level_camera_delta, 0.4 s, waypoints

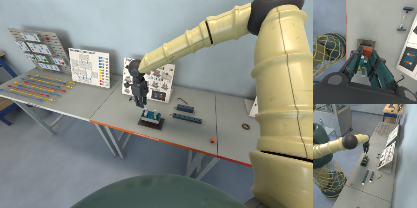R -93 526 529, -1 100 0, 45 0 89, 21. Base. Head -6 45. Camera 705, 0 71 70, 100 0 0

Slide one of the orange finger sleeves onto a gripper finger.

R543494494499480499489 B500500500
